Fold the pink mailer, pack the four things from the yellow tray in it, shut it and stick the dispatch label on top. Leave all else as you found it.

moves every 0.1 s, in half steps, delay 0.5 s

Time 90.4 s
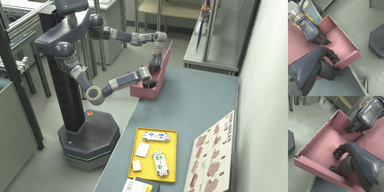C541 R509778580500600498531502595032t515526625i525578627m506567626r490540566l478539559e435747531 L521769624505599515533484593020t515470623i524434625m507434625r490460563l478461557e490747695

R491538488491500506500m501504501 L500500500t502490497
R491538488i501497501 Li499509498m500507498r500500499
Rt501500499m501505501 Lt502488497i499510498m499508498
Ri501498502m500505502 L498500500506502499500t502487496i499510497m499508497
Rm500505502 L500502498515502495500t502485496i499511497m500508497
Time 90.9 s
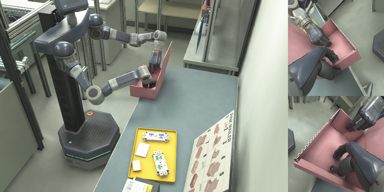C541 R509778581500600495532504595025t514526625i523566624m506565624r490540566l478539559e435747532 L520768624503600505533495594016t515467623i524436625m506436624r490459562l479460556e489750698

Ri501499502m500505502 L499504496523500493500t502484495i498511496m500509496r500499499l500500499
Rm500505502 L500506498525500493500t502482494i498511496
Ri501500502 Lt502480492m499509496
R491540488i502500502 L501504504497500503500
L501504506485500507500t503477491i499511497m500510497r500500499
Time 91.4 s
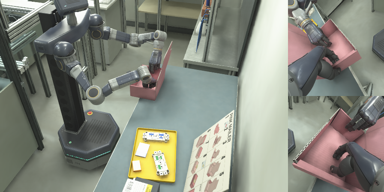C541 R509778581500600496533504594026t515526624i523566624m506567625r490540566l478539559e435747532 L520768624504599509534490594015t515467623i524437626m506437625r490459561l479460555e489749696

L501504506479500507500
Ri502501501 L501504504483500506500t503477491i498513496m500511496l500500499
Lt503476491i497514495m499512495r500500499
Ri502502501 Lt503476490i497515494m499513494
hold
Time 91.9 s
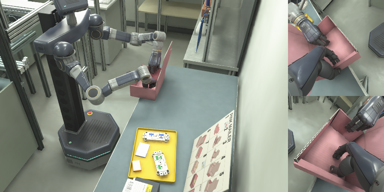C541 R509778581500600496533504594027t515526624i523566625m506569625r490540566l478539559e435747532 L520768624505599514533485593015t515468624i523438625m506438624r490458560l478460555e490746695

Ri502503502 Lt503474489i498516494m500514494l501499499
Rm500502502 L500508498
L500514498t504472488i498517494r500499499
L500522500t504471487m499515493
Ri502504501 L500530500t504470486i498517493
Rt500500501m500501501 L500536500t504469485i498518493m498516493r499500499
Ri502504501 L500544500
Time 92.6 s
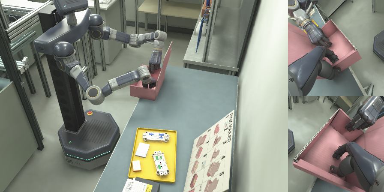C541 R509778581500600496533504594027t515526624i524566625m506569625r490540566l478539559e435747532 L520768624502600504534495594014t515466623i523438625m507438625r490459559l479459553e488751697

L502546500t505467484i497518493m499516493l500500499e493514506
Ri502505502m500500501 L502544502t505465483
hold
Lt505463482i498518493m500516493r500499499
Rm500499501 Lt505462481i498519493m499517493
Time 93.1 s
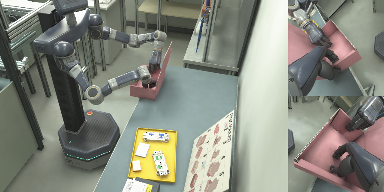C541 R509778581501600496533504594028t515526624i524567625m506569626r490540566l478539559e435747532 L520769624503600503533496594014t515468623i524439625m506439624r490458558l479459553e488751697

L502538502511500502500
Ri503506501m500499500 L502532502518500498500t505460479i497519492m499518492r500500499l500499499
Rm500498500 L502526500523500495500
L502518500525500495500
Rm500498501 L500512502527502494500
Ri503506503m500498501 L501506504527500494500
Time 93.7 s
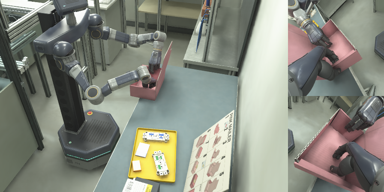C541 R509778581501600496533504594027t515526625i523567625m506569626r490540566l478539559e435747532 L519769624503600503533496594014t515468623i523440624m505439623r490457557l479459552e488751698

L501502506518500496500
Ri502507503m500497501 L502502508500502500500
L502500510491502504500
L502500510487500505500
L501500506485500505500
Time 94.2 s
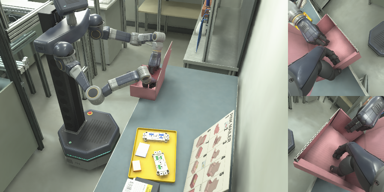C541 R509778581500600496532504595027t515526625i524567624m506569625r490540566l478539559e435747532 L520769623508598520533478592016t516471624i524441624m508439624r490457556l478458551e491746694

L500500502485502505500
Ri502508502 L500498498487502505500t505463480i497519493m497517492
hold
Ri502509502m500501500 Li498520491
Ri502509502
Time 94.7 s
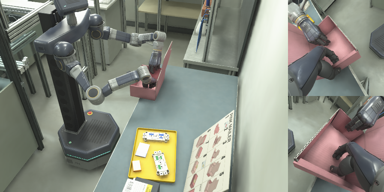C541 R509778581500600496533504594026t515526625i524567625m506567626r490540566l478539559e435747532 L520768624505599512533487594009t516466623i523442623m508441623r490457556l478458551e490748695

Rm500501500
Ri502509502 L499506496t504468484i497514493m499512493r500499499
L497516497t502473487i496511495m499509495
Rm500501500 L497528497t501476490i496509496m499507496e495510505
L499538496t501479492i498508497m499505498
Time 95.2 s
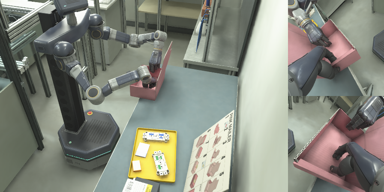C541 R509778581500600496533504594026t515526625i524567625m506567625r490540566l478539559e435747532 L520768625502600505534495594003t515463623i522445624m506445623r490457556l478458551e488751697

Ri503509503 L499540496t502480493
Lt502481493i499506498
Lt502481493i499505498m500503498
L500530498t502482494m500503499
hold
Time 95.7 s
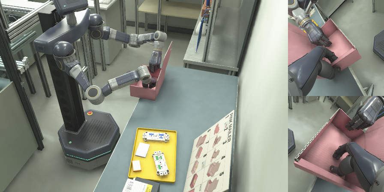C541 R509778581500600496533504594027t515526625i523568625m506568625r490540566l478539559e435747532 L520770624503600504534495594004t515465623i522446624m506446622r490457555l478458551e488751698

Lt501483494m500502499
Li499504499
hold
Ri504509502
hold
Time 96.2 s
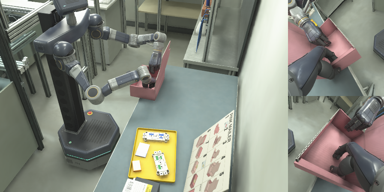C541 R509778581500600496533504594027t515526625i523567625m506568625r490540566l478539559e435747532 L520771624504600504534495594004t516466623i523447623m506447622r490456554l478458551e488752698

hold
R490508494t500498500i504512502m500502500 L500522500
R491472496e507470494 L500516500500500502500t503472488i499509496m499507497r500501503l500501501
R495440503494500501500 L498510500t505460479i497516492m499513493
R497416507i498497499 L498506500498498500500t505460478r500500502
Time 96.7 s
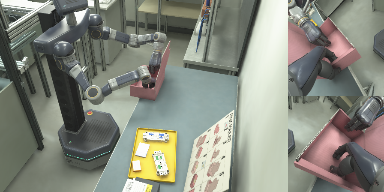C541 R509778581500600496533504594027t515526625i524568625m506568625r490540566l478539559e435747532 L520771624504600504534495594005t516466623i523446624m506447622r490457554l478458551e488752698

R496414509i497492498 L498506498t505459477i497518491m500515492l501500500
R494420501i497492498 L498506500i500520491
R485438477500496500500e498462490 L496506501500500502500t505461478i499521489
R472462455502492500500 Li497521489
R468496446502490500500 L495506503
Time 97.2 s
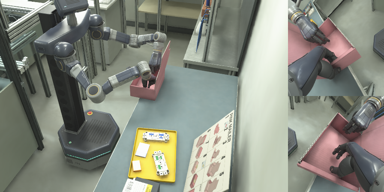C541 R508769580498600493533508594036t515524625i528579627m506570625r490540566l478539559e436743531 L520771624504600505534494594003t516465623i521446624m502447622r490457555l478459551e488752698

R473526451502490500500
R483554471502494502500 L497506503
R494570491
R498560500e490528500
R498538502
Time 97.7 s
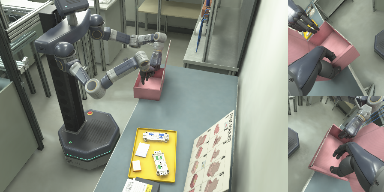C541 R504753574499600493529507595032t515524625i524570625m506570625r490540566l478539559e436733529 L520770623504600503534495594003t518464623i522445624m507447623r490457556l478459551e488752698

R498518502
hold
hold
R498502500t500506500i500495500m500495500 Lt502461478i497520490m497516490
hold
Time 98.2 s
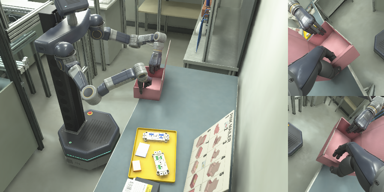C541 R501767569498600494526506596032t515524625i524570625m506570625r490540566l478539559e431741526 L520770624504600503534496594003t518464623i522445624m507447623r490457556l478459551e488752698

Rt500506500i500495500m500495500
Rt500505500i500495500m500495500
R498502500500500500500t500506499i500495500m500495500
Rt500501499i500495500m500495500
Rt500500499i500495500m500495500
Ri500495500m500495500
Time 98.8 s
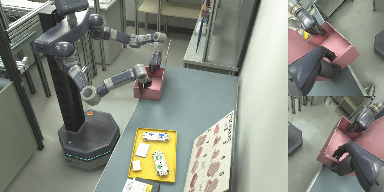C541 R501768569498600494525506596021t515529625i524566625m506565625r490540565l478539559e430742526 L520770624504600503534496594003t518464623i524445624m507447623r490457556l478459551e488752698

Ri500495500m500495500
Ri499494500m500495500
Ri499494500m500495500
Rt500505499i499498499m500498499
Rt502522493i498492496m499492495r500500499l501500498
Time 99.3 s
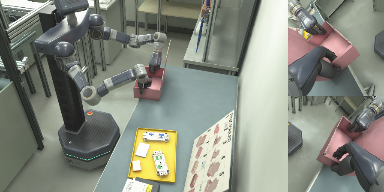C541 R501769569499600494525507597014t515529624i524559626m506558625r490541565l478539559e430742526 L520770624504600503533496594003t518464623i524445624m507447623r490457556l478459551e488752698

Rt504537483i496485491m498485489r500500497
Rt506542477i496482490m498481488l501500497 Lt501461478i495519490
Rr500500497
R498492502500502500500t506541478i499481490m497481489r500500497l501500498 L500496502500502500500
R493478506498506500500i497481490m498481488l501500498 L502480500500506500500
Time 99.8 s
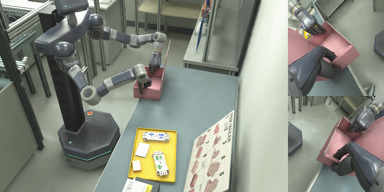C541 R501769569499600494525506597008t515530624i523552625m506553625r490540565l478539559e430742526 L520770624504600503533496594003t518464623i524445624m507447623r490457556l478459551e487752698

R488474509498512500500m498480487r500500497l500500498 L505472497500512500500
R482484510498516500500 L511482496500518498500
R483494508500514500500i495482491r500501497l500500498 L511494496500516498500
R491498506500508500500 L503498497500508500500
hold
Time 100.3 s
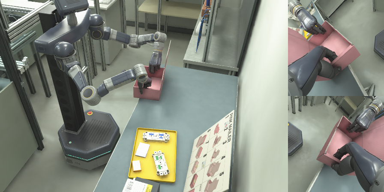C541 R501768569498600494526507596003t515533623i523551624m507552625r490541561l479539555e430742526 L520770624504600503534496594003t519464623i526446624m507447623r490457556l478459551e488752698

R498500502r499501499l500501499 L498498500500502500500
hold
hold
B502498500
Rr500501499l500501499 B508491500
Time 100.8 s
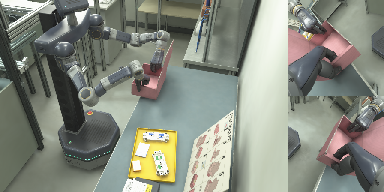C541 R498765570497600493536508593003t515533624i523551624m506552624r491541557l479539553e427742524 L523767623504600503543496590003t519465623i527446624m507448622r490457556l478459551e490747694

B517481500
B525471499
B531463499
B536458499
B539455499
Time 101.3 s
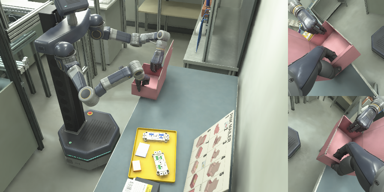C541 R498765570497600493536508593003t515533624i523551624m506552624r490542556l478540552e427742524 L523766622504600503543496590003t519465623i527446624m507448622r490457556l478459551e490747694

B540454499
B539456499
B536460499
B530465499
B524473500
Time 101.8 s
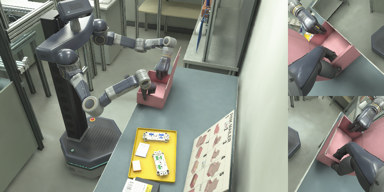C541 R508765546497600493536508593003t515533624i523551624m506552624r490543556l478541551e436742504 L533767598504600503544496590003t519465623i527446624m507448622r490457556l478459551e499747673

B516482500
Lt499461478i493520490m498514491 B507492500
hold
hold
Lt501462479m499516490
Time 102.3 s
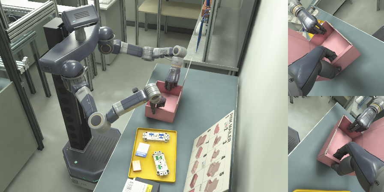C541 R519765518497600493537507593003t515533624i523551624m506552624r490543556l478541551e447742475 L545767570504600503544495590003t519465623i527446624m507448622r490457556l478459551e511747645

hold
hold
hold
hold
R498504502 L497506503
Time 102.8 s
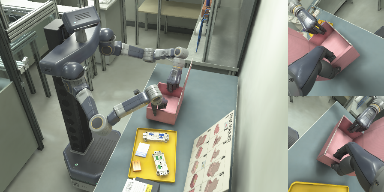C541 R521765516497600493537508593003t515533624i523551624m506552624r490543556l478541551e450742469 L546766568504600503544496590003t516464623i521445624m505447623r490457556l478459551e514747639

R498512502t505542477i495483491m499481488l500501500 L498514502
R500516502 L498516502
R500514502 L498514502
R498508502 L498508502
L498502500
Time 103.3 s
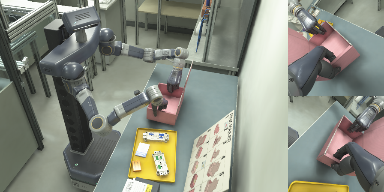C541 R521765515497600493537508593003t515533624i523551624m506552624r490543556l478541551e450743469 L546767567504600503544496590003t516464623i521445624m506447623r490457556l478459551e514748639

hold
hold
R498498500t502523491i497492496m500490494 Lt499479492i500511495m499508495
Rt500501500i500499500m500499500 L498498500t500499500i500501500m500501500
Rt500499500i500501500m500501500 Lt500501500i499498500m500498500
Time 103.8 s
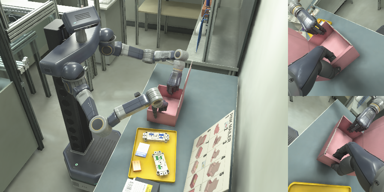C541 R521769515497600493537508593003t515533624i524551624m506552624r490543556l478542551e450745470 L546770568504600503544496590003t516464623i521445624m506447623r490457556l478459551e513750640

Rt500498500i500503500m499503500 Lt500502499i499497500m501497500
R498498500t500497499i500504499m500504499 Lt500502499i499496500m500496500
Rt500494499i502511500m500511500r500499502l500499501 Lt499507500i500492500m500491501r500501502l500501501
Rt500487500i501519501m500518501r500498506l501498505 Lt499516501i501483501m500482502r500500504l500501504
Rt500483501i501523501m500522501r500499504l501499503 Lt499518501i502481501m500479502r500501504l500501503
Rt500489501i499517501r500497504l501499505 Li502485500m500484501r500504505l501501505
Ri498509500r500499505l501499504 Lt500506500i502493500r500503506l501501504
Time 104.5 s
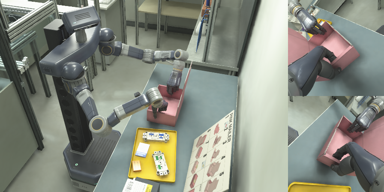C541 R521769515497600493537508593009t515530624i524553625m506554625r490543556l478542551e450745470 L546770567504600503544496590009t517468624i521443624m506445623r490457556l478459551e513749639

Rm500503500 Lr500502506l501501504
Rr500501503l500499502 Li501499500r500500506l500500502
Rl500500501 Lr500500506l500500502
Rr500500501l500500501 Lr500500507
Rr500500501 Lr499499507
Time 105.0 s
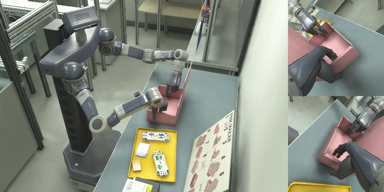C541 R521768515497600493537508593049t515514624i526577625m506577625r490541561l478540555e450744470 L546770567504600503544496589048t515485624i522422625m506423625r490459560l478460555e513749639

hold
R498498500r500500501 Lr499498507
L498506500r500498507
R500474500 L498482500
R500430502 L498440500r500498506
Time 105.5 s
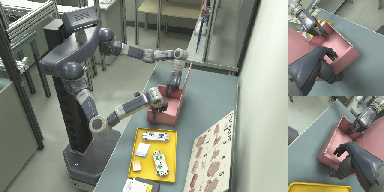C541 R521768515497600493537508593052t515513624i524580625m506580625r490540565l479539559e450744470 L546769567505600502544496590052t515487624i524420625m506420625r490461564l478461560e513749640

R498414500e518446498 L497414513496502499500r500499501
R494434499 L495422536489504494500r500500498
R490462492502500500500 L497446560482504492500r500500497
R486480481504502499500 L496468579475504489500r500500497e479524566
R479490470504502499500 L498482586471506488500e468532579
R477494468505502497500 L498484586471508488500r500500498e462526580
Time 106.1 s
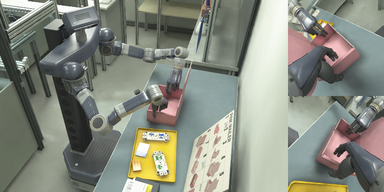C541 R522761515497600493537508593052t515513624i524580625m506580625r490540566l479539560e451741470 L547763567504600503544496590052t515487624i524420625m506420625r490459571l478461560e514746639

R476498466505502497500 L496484585471508488500e461526568
R474500467504502499500 L496486585471506488500r500501498e457524565
R476498466504502499500 L496486587471506488500e457520558
R476498466506502499500 L496486587471506488500e459518548
R480500474 L498490566477506491500e470512533
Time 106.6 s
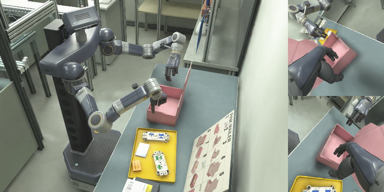C541 R518751511498600495537505593052t515513624i524580625m506580625r490540566l479539560e450736467 L547750583513598483548509587052t515487624i524420625m506420625r490459568l478461560e511748653

L498494529e487502515
hold
L500500498
L500500500500500500500
R498498500500500498500
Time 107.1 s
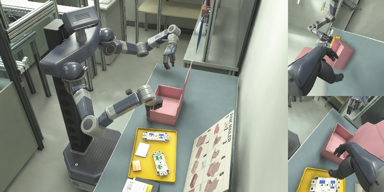C541 R512751502500600500539500592052t515513624i524580625m506580625r490540566l479539560e441739464 L547745606522586455556527579052t515487624i524420625m506420625r490460566l478461560e499754671

hold
hold
hold
hold
R494498501 L494498499
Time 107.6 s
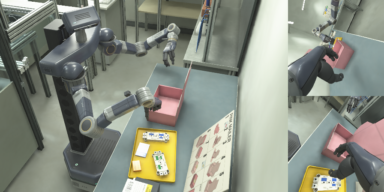C541 R511751500500600501540499592052t515513624i524580625m506580625r490540566l479539560e440739463 L547745610523584451557529577052t515487624i524420625m506420625r490460566l478461560e497754673

hold
L496498501
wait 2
B500496500
B500485500
R495500497 B500472500
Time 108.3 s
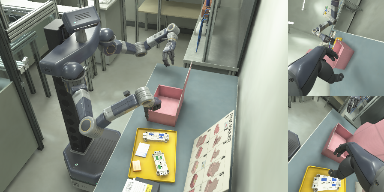C541 R511751501501600501540499592052t515513624i524580625m506580625r490540566l479539560e440740463 L546745610523584451557529577052t515487624i524420625m506420625r490460566l478461560e497755673

B501465500
B501469499
B500483499
hold
hold
